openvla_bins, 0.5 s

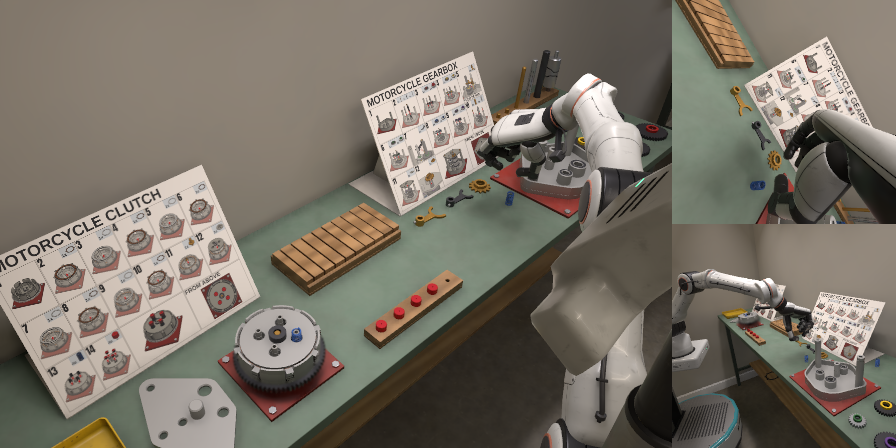R 417 -125 1387, 17 57 80, -84 -35 42, 16, tips 24 40 154, 25 93 157, 9 62 105, -14 57 94, -31 56 84. Base. Camera 1727, -1 -78 -63

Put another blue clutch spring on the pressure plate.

147 154 175 131 118 116 29 128 128 128 128 128 128 128 128 128 128 128 128 128 128 128 128 128 128
